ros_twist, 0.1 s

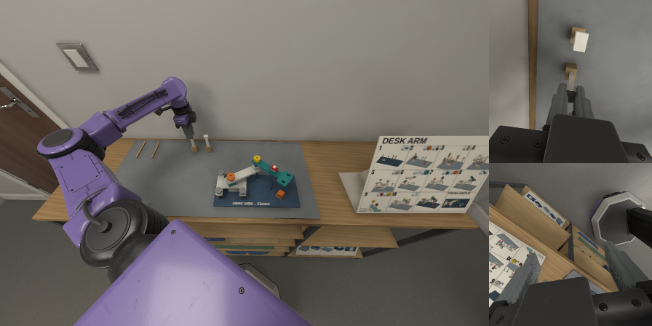R 391 -335 301, 0 0 -100, -99 10 0, 94. L 442 559 117, 0 0 -100, -85 -52 0, 13. Base. Head 34 52. Camera 113 42 617, 52 34 -78, 56 -83 0

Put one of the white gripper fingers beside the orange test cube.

right_twist: {linear: {x: 0.000, y: 0.000, z: 0.000}, angular: {x: 0.00, y: 0.00, z: 0.00}}
right_gripper: {position: 0.094}
left_twist: {linear: {x: 0.000, y: 0.002, z: 0.119}, angular: {x: 0.00, y: 0.00, z: 0.00}}
left_gripper: {position: 0.000}
cmd_vel: {linear: {x: 0.000, y: 0.000}, angular: {z: 0.00}}
head: {pan: 0.00, tilt: 0.00}
